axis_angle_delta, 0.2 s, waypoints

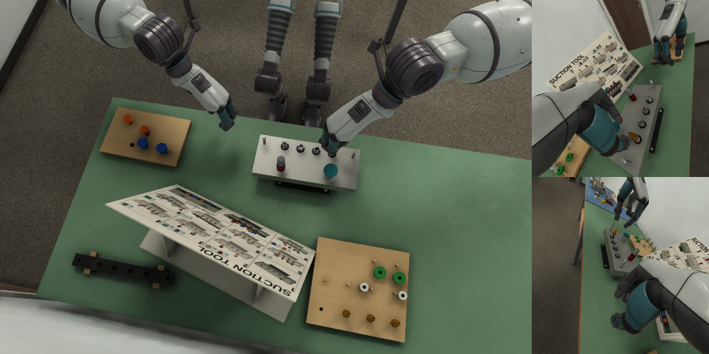R 576 -148 899, 0 0 -100, 53 85 0, 32, tips 21 32 153, 34 84 155, 9 85 154. L 631 173 959, 0 -2 -100, -71 70 -2, 15, tips 21 -33 153, 23 -83 155, 9 -54 93. Base. Camera 1052 104 1772, -35 -10 -93, -19 98 -3

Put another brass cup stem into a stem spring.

right position: 0.0 0.0 0.0; gripper: 3.2; thumb: 0.0 0.0 0.0; index: 0.0 0.0 0.0
left position: 1.8 1.5 1.1; rotation: -0.58 0.66 0.48 6.7; gripper: 1.5; thumb: 0.0 0.0 0.0; index: 0.0 0.0 0.0; middle: 0.0 0.0 0.0
